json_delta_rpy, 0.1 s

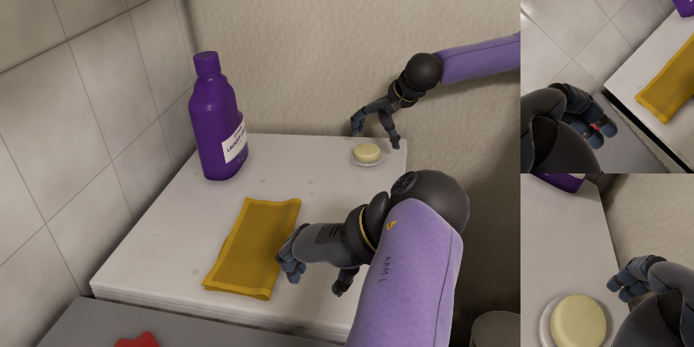R 496 -529 61, 2 0 -100, 82 -57 1, 83, tips 17 -16 102, 26 97 104, 7 97 104. L 518 7 152, 17 -2 -99, -97 15 -17, 40, tips 17 -13 105, 26 -68 106, 7 -68 106. Camera 413 397 580, 32 -78 -54, -94 -30 -13

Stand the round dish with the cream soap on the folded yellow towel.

{"right": {"position": {"x": 6.8, "y": 0.9, "z": -5.6}, "rotation": {"roll": -0.2, "pitch": -0.4, "yaw": 0.0}}}
